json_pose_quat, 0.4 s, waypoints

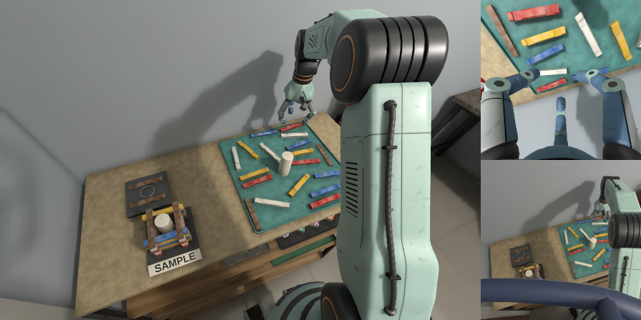R 540 -217 1031, 2 0 -100, 79 61 2, 61, tips 0 -45 146, 30 18 147, -30 18 147. Base. Head -22 51. Camera 43 182 1533, 59 -23 -77, -37 -93 0
{"arm": {"position": [0.540, -0.217, 1.031], "rotation": [0.008, 0.441, 0.898, 0.006], "gripper": 0.061, "thumb": [0.000, -0.045, 0.146], "index": [0.030, 0.018, 0.147], "middle": [-0.030, 0.018, 0.147]}, "base": [0.000, 0.000, 0.000], "head": [-0.378, 0.886]}

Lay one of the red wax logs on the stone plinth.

{"arm": {"position": [0.576, -0.247, 0.991], "rotation": [0.011, 0.568, 0.823, 0.009], "gripper": 0.036, "thumb": [0.000, -0.026, 0.147], "index": [0.021, 0.013, 0.147], "middle": [-0.021, 0.013, 0.147]}, "head": [-0.377, 0.885]}
